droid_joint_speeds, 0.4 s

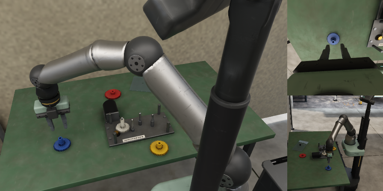R joints -45 39 11 79 -8 63 57, 410 475 105, 0 -1 -100, 1 -100 1, 35. Torso joints 496. Base. Camera -287 332 750, 76 -20 -62, -26 -97 0

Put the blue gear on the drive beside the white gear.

[-0.03, 0.12, -0.01, 0.01, -0.01, -0.13, 0.04, 0.68, 0.000, 0.000, 0.000, 0.000]
